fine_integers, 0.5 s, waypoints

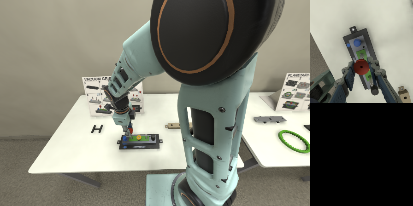R 311 267 144, -1 0 -100, 100 -9 -1, 32. Base. Camera 1 133 675, 70 -2 -71, -2 -100 0
31124,26743,14426,-23203,-21129,86,3191,0,0,0

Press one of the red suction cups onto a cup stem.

31267,26752,13781,-23196,-21124,41,0,-5,4,0
